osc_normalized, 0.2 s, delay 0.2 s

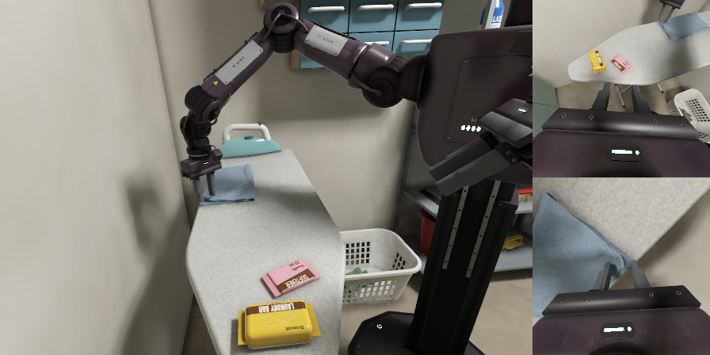R 348 -638 909, 0 1 -100, 100 0 0, 36. L 374 -47 1116, 26 -68 -68, -93 -36 0, 38. Camera 783 -12 1269, -69 -60 -39, -64 77 -4

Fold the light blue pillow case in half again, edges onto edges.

[-0.018, -0.005, 0.116, 0.006, 0.002, -0.055, 0.28, 0.000, 0.000, 0.000, 0.000, 0.000, 0.000, 0.31]
